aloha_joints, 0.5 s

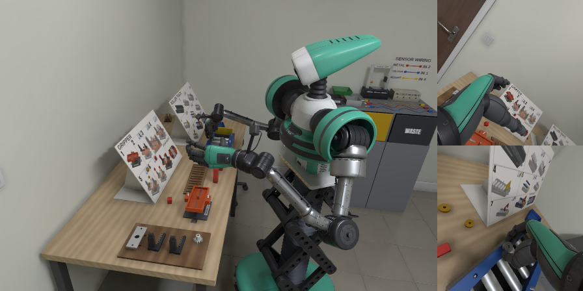R joints -18 29 32 122 1 -103 69, 282 -543 922, -1 1 -100, 2 -100 -1, 20, tips 16 30 124, 23 65 125, 6 65 124, -10 43 56, -22 42 51. L joints 16 31 -3 129 69 -50 68, 461 78 1226, 9 -99 -10, -100 -9 -2, 96, tips 15 12 123, 21 -106 124, 4 -106 125, -13 -107 122, -28 -104 102. Torso joints 333. Base. Camera 682 946 1686, -26 -85 -47, -96 28 3
[0.279, 0.539, -0.049, 2.258, 1.197, -0.878, 1.191, 1.00, 0.015, 0.012, 0.123, 0.021, -0.106, 0.124, 0.004, -0.106, 0.125, -0.013, -0.107, 0.122, -0.028, -0.104, 0.102, -0.314, 0.512, 0.553, 2.122, 0.025, -1.791, 1.198, 0.21, 0.016, 0.030, 0.124, 0.023, 0.065, 0.125, 0.006, 0.065, 0.124, -0.010, 0.043, 0.056, -0.022, 0.042, 0.051, 0.333, 0.000, 0.000, 0.000]

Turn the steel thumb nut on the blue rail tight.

[0.280, 0.538, -0.050, 2.258, 1.196, -0.878, 1.192, 1.00, 0.015, 0.012, 0.123, 0.021, -0.106, 0.124, 0.004, -0.106, 0.125, -0.013, -0.107, 0.122, -0.028, -0.104, 0.102, -0.702, 0.571, 0.867, 2.108, 0.794, -1.143, 0.189, 0.36, 0.015, 0.022, 0.124, 0.023, 0.071, 0.125, 0.006, 0.071, 0.125, -0.010, 0.041, 0.061, -0.021, 0.040, 0.055, 0.333, 0.000, 0.000, 0.001]
